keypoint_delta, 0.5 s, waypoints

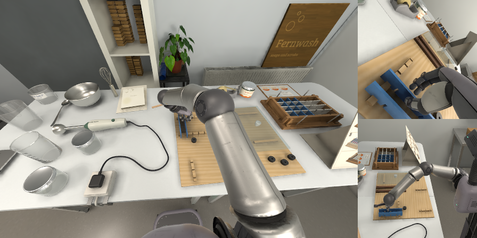R 35 513 446, 1 100 0, 100 -1 10, 13, tips 12 26 105, 20 52 105, 5 52 105, -8 34 55. Base. Head -6 49. Camera 564, 0 75 66, 100 0 0

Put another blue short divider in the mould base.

R500509499507501502493501500t500505500i500497500m500497500r500500500 B500500500
